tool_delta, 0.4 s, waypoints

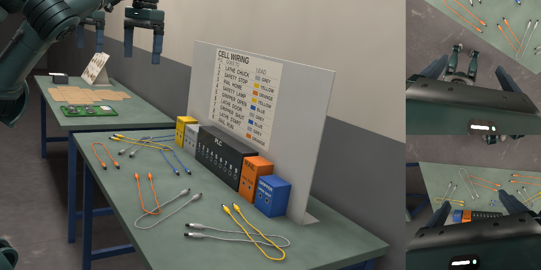R -151 110 1007, 0 100 0, -72 0 70, 110. L -370 129 1284, 0 100 0, 72 0 -70, 110. Base. Camera 572, 3 29 96, 99 -11 0

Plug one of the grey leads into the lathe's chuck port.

R499500500 L500500500 B553507461
